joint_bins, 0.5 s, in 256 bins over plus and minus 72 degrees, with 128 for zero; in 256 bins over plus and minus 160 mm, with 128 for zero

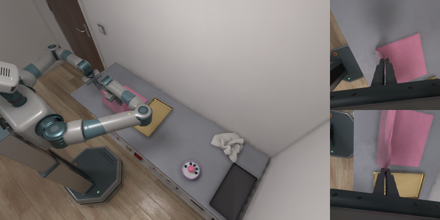R joints 82 35 -86 125 -103 93 0, 506 -119 208, 12 0 -99, 99 0 12, 5. L joints 79 36 -83 126 -105 95 168, 504 131 204, 13 -1 -99, 98 -18 13, 5. Torso joints 785. Base. Camera 122 -898 1283, 42 37 -83, 64 -77 -1

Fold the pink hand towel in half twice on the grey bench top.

127 124 128 103 129 124 108 9 128 122 128 101 129 124 115 5 127 128 128 128
